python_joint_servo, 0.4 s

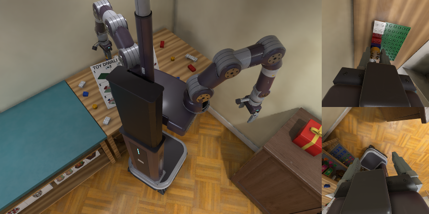R joints 47 34 28 107 1 11 -5, 286 -429 134, 0 0 -100, -67 -74 0, 94. L joints 65 54 24 73 0 29 -81, 255 600 91, 0 0 -100, -28 -96 0, 30. Torso joints 780. Base. Camera -508 -346 1148, 47 29 -83, 54 -84 0
right.servo_j([0.820, 0.600, 0.485, 1.872, 0.014, 0.185, -0.093])
right.gripper.move(0.094)
left.servo_j([1.129, 0.950, 0.413, 1.269, 0.002, 0.507, -1.410])
left.gripper.move(0.030)
torso.move(0.780)
base.move(0.000, 0.000, 0.000)

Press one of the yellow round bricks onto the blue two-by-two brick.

right.servo_j([0.820, 0.600, 0.485, 1.872, 0.013, 0.184, -0.092])
left.servo_j([1.130, 0.953, 0.415, 1.268, -0.001, 0.503, -1.408])
left.gripper.move(0.000)
